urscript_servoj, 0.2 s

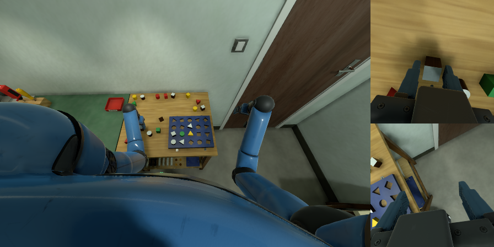R joints 0 17 113 0 -104 0, 586 -214 1030, 43 0 -90, 0 -100 0, 94. L joints 34 11 85 0 -96 -20, 433 452 815, 0 0 -100, 24 -97 0, 43. Torso joints 728. Base. Camera 95 17 1636, 48 13 -87, 25 -97 0
servoj([-0.0049, 0.2982, 1.9695, -0.0066, -1.8193, 0.0027]) # right
rq_move(0) # right
servoj([0.5876, 0.1889, 1.4880, -0.0031, -1.6760, -0.3453]) # left
rq_move(138) # left
set_torso([0.728])
set_base([0.000, 0.000, 0.0000])

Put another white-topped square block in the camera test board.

servoj([0.5891, 0.1864, 1.4816, -0.0027, -1.6655, -0.3463]) # left
